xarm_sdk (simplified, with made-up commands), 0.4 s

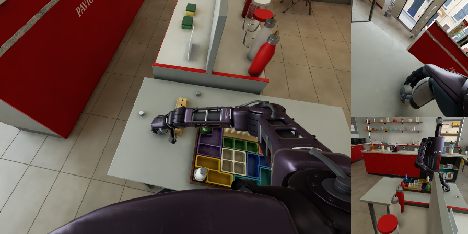R 422 16 15, 0 0 -100, 49 87 0, 18, tips 13 23 104, 20 53 105, 4 54 105, -8 34 52, -18 33 47. Base. Camera 116 -12 699, 48 -7 -88, -15 -99 0
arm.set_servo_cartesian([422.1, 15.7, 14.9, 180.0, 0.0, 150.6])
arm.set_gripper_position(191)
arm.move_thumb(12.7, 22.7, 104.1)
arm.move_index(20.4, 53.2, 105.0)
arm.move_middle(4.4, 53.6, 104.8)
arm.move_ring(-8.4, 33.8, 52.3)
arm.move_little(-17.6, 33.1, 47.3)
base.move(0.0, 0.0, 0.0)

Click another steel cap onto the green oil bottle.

arm.set_servo_cartesian([419.6, -6.9, 57.6, 180.0, 0.0, 150.6])
arm.set_gripper_position(38)
arm.move_thumb(13.7, 35.5, 101.1)
arm.move_index(18.5, 46.8, 104.0)
arm.move_middle(5.4, 46.4, 102.9)
arm.move_ring(-8.4, 33.8, 49.8)
arm.move_little(-17.4, 33.5, 44.6)
base.move(-0.1, -0.2, 0.0)
